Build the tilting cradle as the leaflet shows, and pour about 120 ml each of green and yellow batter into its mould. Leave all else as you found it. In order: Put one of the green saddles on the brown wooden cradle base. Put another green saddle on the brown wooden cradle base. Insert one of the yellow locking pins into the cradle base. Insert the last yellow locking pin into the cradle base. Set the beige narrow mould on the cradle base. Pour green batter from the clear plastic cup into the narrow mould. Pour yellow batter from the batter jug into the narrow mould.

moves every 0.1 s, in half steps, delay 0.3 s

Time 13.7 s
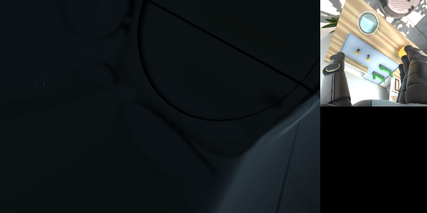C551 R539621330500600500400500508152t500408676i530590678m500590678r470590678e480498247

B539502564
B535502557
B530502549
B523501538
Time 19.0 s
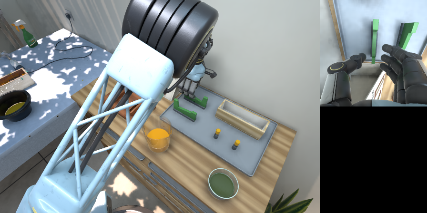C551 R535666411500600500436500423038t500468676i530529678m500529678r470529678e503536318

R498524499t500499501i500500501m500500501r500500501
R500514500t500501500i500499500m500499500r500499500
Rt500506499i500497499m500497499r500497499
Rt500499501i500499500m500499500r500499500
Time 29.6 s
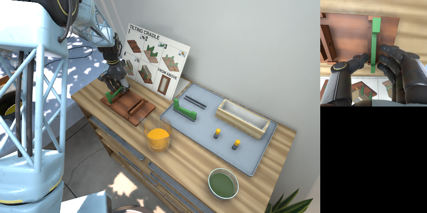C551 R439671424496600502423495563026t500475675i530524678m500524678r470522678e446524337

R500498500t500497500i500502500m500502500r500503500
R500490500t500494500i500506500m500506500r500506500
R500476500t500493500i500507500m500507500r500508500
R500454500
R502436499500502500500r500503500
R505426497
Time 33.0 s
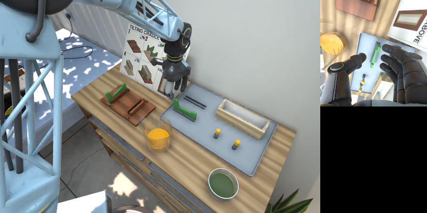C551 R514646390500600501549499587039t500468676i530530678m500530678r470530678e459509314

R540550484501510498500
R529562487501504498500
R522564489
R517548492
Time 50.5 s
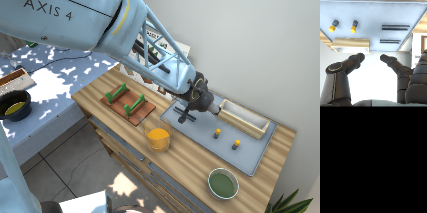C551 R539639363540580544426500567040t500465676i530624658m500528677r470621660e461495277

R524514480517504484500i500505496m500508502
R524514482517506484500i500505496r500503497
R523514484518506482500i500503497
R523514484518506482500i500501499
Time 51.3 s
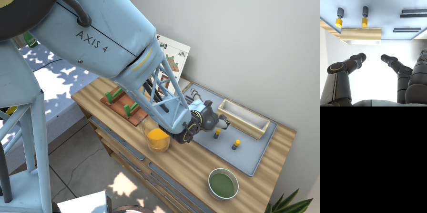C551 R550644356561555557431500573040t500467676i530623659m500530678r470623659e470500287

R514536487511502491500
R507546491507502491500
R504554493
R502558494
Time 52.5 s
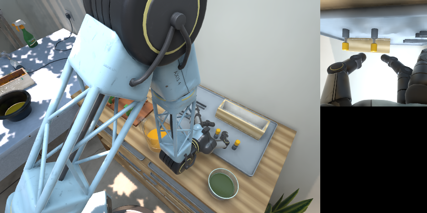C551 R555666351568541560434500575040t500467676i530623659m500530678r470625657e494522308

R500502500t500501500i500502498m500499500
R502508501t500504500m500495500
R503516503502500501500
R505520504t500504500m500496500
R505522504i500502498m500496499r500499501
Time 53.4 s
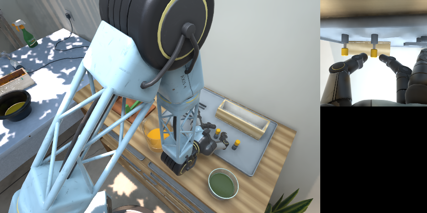C551 R556671352568541561434499575027t500473675i530622660m500523677r470623658e498527312

Rt500499501i500504496
Rt500500501i500504497m500500501
Rt500504500m500496500
Rt500505500m500496500
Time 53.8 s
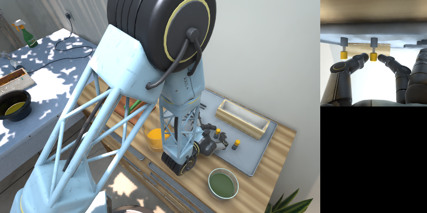C551 R556672353568541561434499575027t500474675i530621660m500524677r470624657e499529313

Rt500505500m500495500
Rt500505500m500496500
Rt500505500m500496500
Rt500501500m500499500
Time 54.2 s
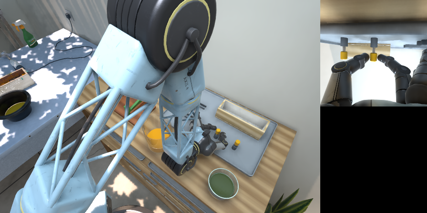C551 R556672353568541561434499575019t500477676i530624657m500520678r470625657e499528313

Rt500506498i500497502m500489496r500497503
Rt500513494i500493506m500478490r500494505
Rt500518492i500493506m500471486r500493506
Ri500492506m500473487r500492506
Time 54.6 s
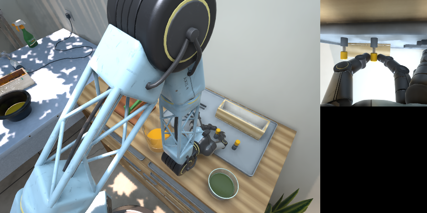C551 R556672353568541561434499575015t500480676i530624658m500518678r470624657e499528313

Rt500518492i500492506m500473487r500492506
Ri500492506r500492506
Ri500492505r500492505
Rt500517493i500492505r500492505
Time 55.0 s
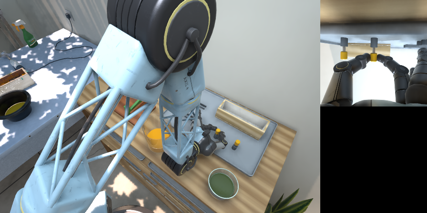C551 R556672353568541561434499575012t500481675i530614665m500517677r470615664e499528313

Ri500492505r500492505
R500494500i500492505r500492505
R500484500i500493504r500492504e498488485
R500470500r500493504e488474476
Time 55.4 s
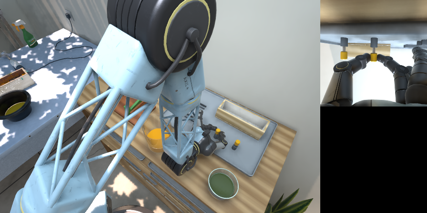C551 R556672353568541561434499575012t500481675i530605671m500517677r470606671e499528313

R501458498
R498452499500498500500i500498500r500496502
R498452499
R501464498i500498501r500499500
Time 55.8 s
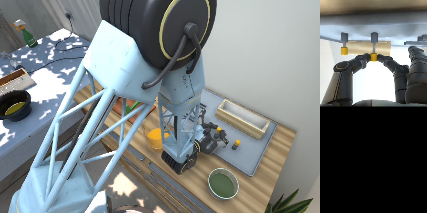C551 R556666352568541561434499575012t500481675i530598675m500517677r470597675e496523309

R502478501
R500490500
R500496500
hold
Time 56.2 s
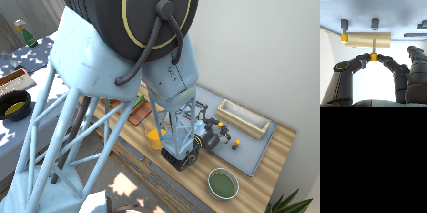C551 R556659352568541561433499574012t500481675i530596676m500517677r470595676e490517304

hold
R497488503498498501500
R495472505495496505500
R487452509492494508500
R482436512489490511500
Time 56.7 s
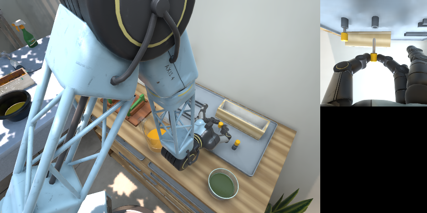C551 R556658352568541561433499574012t500481675i530596676m500517677r470595676e489515303

R474432518483488516500
R471432521481488517500
R463442529478488519500
R453458533476488520500
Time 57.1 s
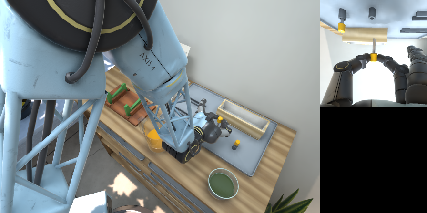C551 R553648355561549562429500570012t500481675i530596676m500517677r470595676e474503290

R445474539475490522500
R442484542473492522500
R448492537476492518500
R458494530482494514500
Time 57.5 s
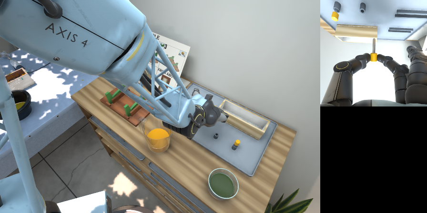C551 R544637361548567557423501564012t500481675i530596676m500517677r470595676e460495278

R466496524486496513500
R466498524487494511500
R458498530484492512500e524506490
R443496540479490515500e520508503
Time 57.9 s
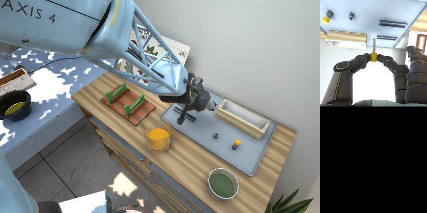C551 R534635368537580548420501560012t500481675i530596676m500517677r470595676e460494274

R428500548479486515500e519508514
R424502549480480511500
R421506551481476507500
R419506550484476506500
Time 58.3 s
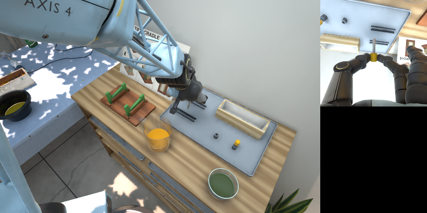C551 R523635375527588538416502555012t500481675i530596676m500517677r470595676e464495274

R419508550484474504500
R419508552486472504500
R417510551486472504500
R419508550487474503500
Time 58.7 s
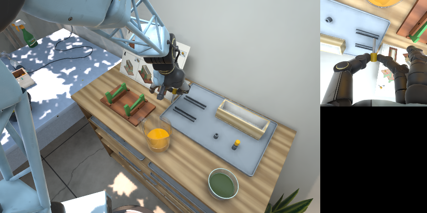C551 R506636385516594530408504539012t500481675i530596676m500517677r470595676e466497281

R418508550487474503500
R417508551486474504500
R419508550485472502500
R419508550485472502500
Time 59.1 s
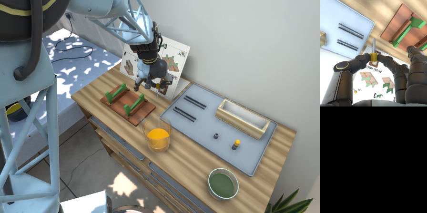C551 R488638396509597522402505519012t500481675i530596676m500517677r470595676e469501291

R415508551487474503500
R417508551487474503500
R419508550487472503500
R420510548487474503500e505544570
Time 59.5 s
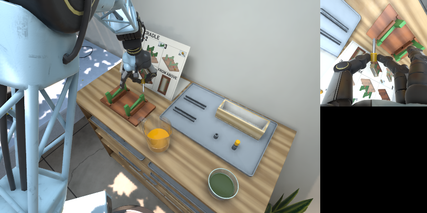C551 R470639407504599512400504498012t500481675i530596676m500517677r470595676e471507304

R425510543485474500500e498546572
R428512540484472498500e486546571
R434512534485472494500e476544570
R440514529484474491500e471542567
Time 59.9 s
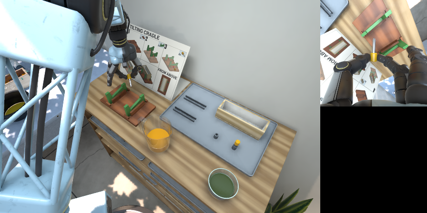C551 R453641417501600502402501478012t500481675i530596676m500517677r470595676e472517319

R444514524484472489500e465542565
R444514524484472489500
R444514524485472487500
R444514522483472487500
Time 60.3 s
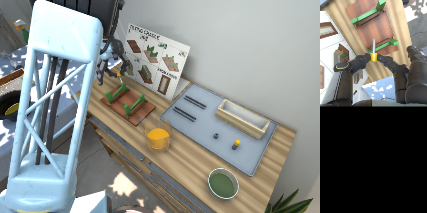C551 R440644424506599490409502458012t500481675i530596676m500517677r470595676e466526333

R444516522482472489500
R446516522484474489500
R450524521487476488500
R455532519488478490500
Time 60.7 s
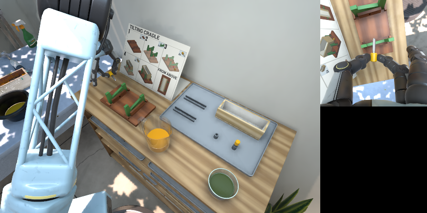C551 R428647429518596480420502439012t500481675i530596676m500517677r470595676e456536346

R467548514490482493500
R479564507493490494500
R491578504
R496582501501498498500e499544525
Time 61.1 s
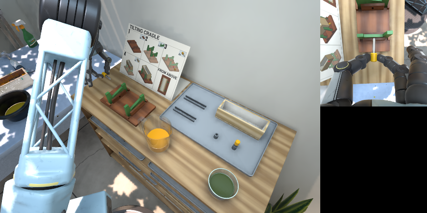C551 R418653433528593474432500426012t500481675i530596676m500517677r470595676e446547356

R500568500
R500548500
R500524500
R501508498
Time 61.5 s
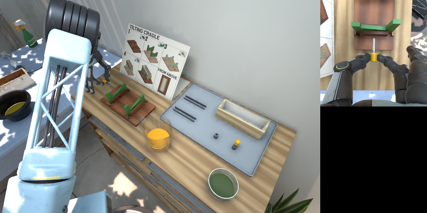C551 R416669434531591473435500424012t500481675i530596676m500517677r470595676e444556362

hold
hold
hold
R502502499501498502500
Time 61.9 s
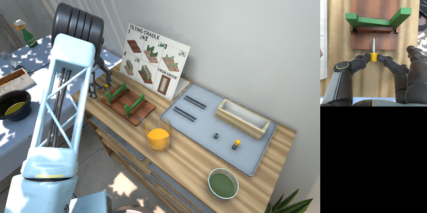C551 R416674434531591473435500424012t500481675i530596676m500517677r470595676e444558362

R504504495
R506508493501500502500
R508512494
R510512493
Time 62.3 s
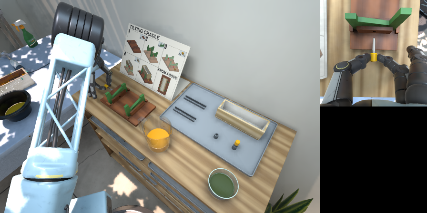C551 R416675434531592474436500423012t500481675i530596676m500517677r470595676e445557362

R510508493
R510504493
R510502493
R508500492
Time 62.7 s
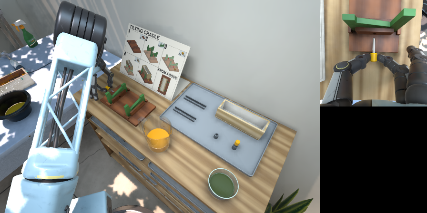C551 R418677432530592475435500424012t500481675i530596676m500517677r470595676e447557361

R508500492
R508500492
R510500493
R510500493
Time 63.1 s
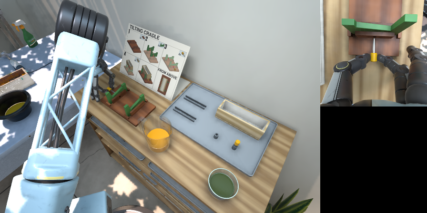C551 R420677431530592475435500424012t500481675i530596676m500517677r470595676e448555360

R508502492498500499500
R506500493
R505500495
hold
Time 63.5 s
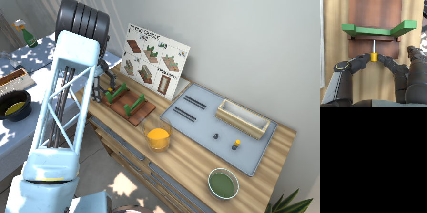C551 R422677429530592475435500424012t500481675i530596676m500517677r470595676e450554360

hold
hold
R503502497
R505504495499502498500
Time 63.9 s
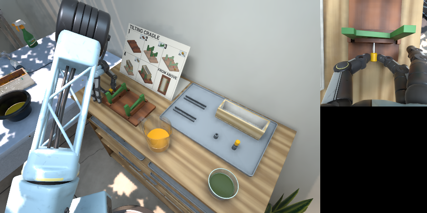C551 R423677428530592474435500424012t500481675i530596676m500517677r470595676e450554359

R508504492
R510504493499500498500
R513504489
R513504489498500499500
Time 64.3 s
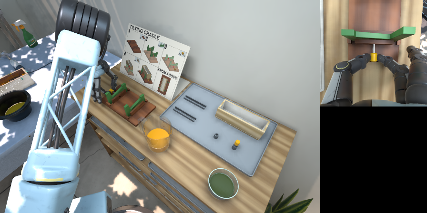C551 R424677428531591474435500424012t500481675i530596676m500517677r470595676e450554359

R513504489
R513504489
R511504489
R511504491
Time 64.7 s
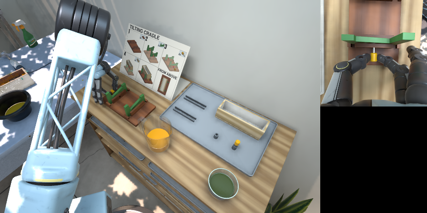C551 R426677426531591474435501424012t500481675i530596676m500517677r470595676e451552358

R510504493
R510504494
hold
R505504495
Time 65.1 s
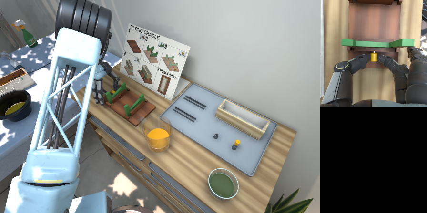C551 R428677424531591474435501424012t500481675i530596676m500517677r470595676e452551357

hold
hold
hold
R505504497
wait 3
R504502499
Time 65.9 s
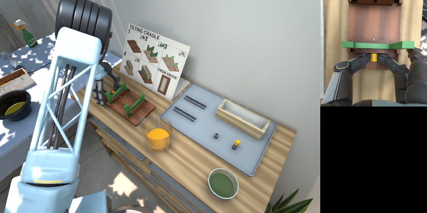C551 R428677424531591474435501424012t500482675i530596676m500517677r470595676e453551357

R502502501
R499502502
hold
R499502502
hold
R499502502
hold
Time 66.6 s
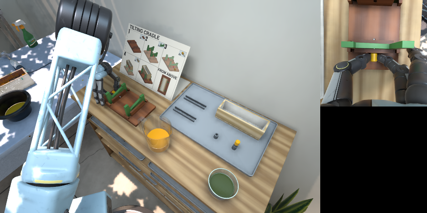C551 R428677424532591473435500424012t500482675i530596676m500517677r470595676e452551357

hold
R502504501497500497500
R502506499495500495500
R504506499
hold
R502504499
R500504500t500512495i500499500m500478491r500499500
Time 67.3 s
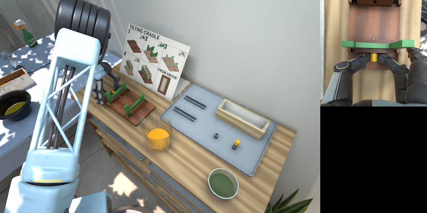C551 R428677424534590472435501424012t500482675i530596676m500517677r470595676e451552358

Rt500504499i500499500m500492498r500499500
Rt500499500i500501500m500499500r500501500
Ri500501500m500501500r500501500
Rt500499500
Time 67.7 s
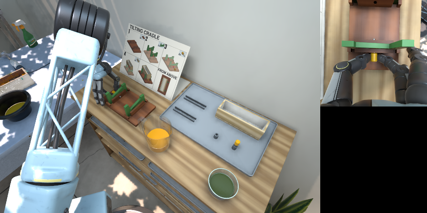C551 R428677424534590472435501424012t500482675i530595676m500517678r470595676e451552358

Rt500499500m500501500
Rt500497500m500503500
Rt500492501i500509495m500506500r500509495
Rt500490501i500516491m500508500r500517491
Rt500489501i500520487m500508500r500517490
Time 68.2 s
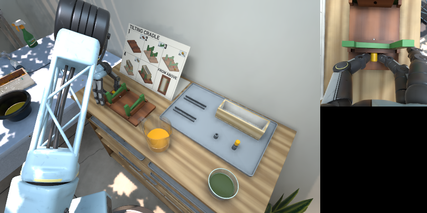C551 R428677424534590472435501424016t500480675i530596676m500519678r470596676e451552358

Rt500490501i500518487r500516489
Ri500513490m500504501r500511491
Rt500497501i500509493m500501500r500511491
Rt500504500i500502498m500493499r500504496
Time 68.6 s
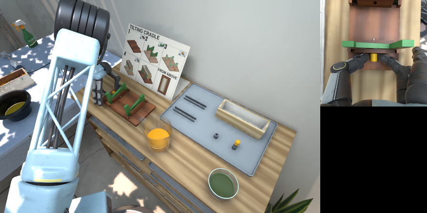C551 R428677424534590472435501424030t500473675i530613666m500527677r470612667e451552358

Rt500511497i500495504m500483495r500496504
Rt500517495i500493506m500475491r500492506
Ri500492506m500481493r500492506
Rt500493503i500505495m500510504r500505495
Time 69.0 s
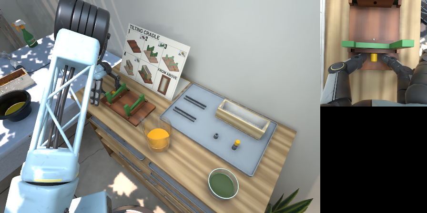C551 R428677424534590472435501424030t500471675i530622659m500525677r470622659e451552358

Rt500491504m500513505r500508493
Rt500490504m500514504r500510492
Rt500491503i500504497m500508502r500506495
R500502500t500492502m500506501
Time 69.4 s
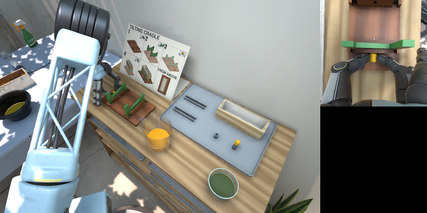C551 R428678424534590472435501424018t500478674i530619662m500519676r470614666e451552358

R497492503t500488502m500508501r500505496
R492478506t500488501m500509500r500505496
R484456512t500495500m500503500r500505496
R481440515t500502499m500498499r500504496e491486493
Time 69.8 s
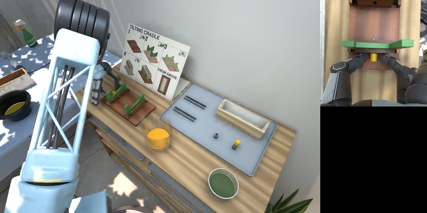C551 R428677424534590472435501424035t500471676i530625656m500529679r470618663e450552358

R484446512m500496499e495490496
R492464508t500504499r500503497e495492496
R495484503r500505496
hold
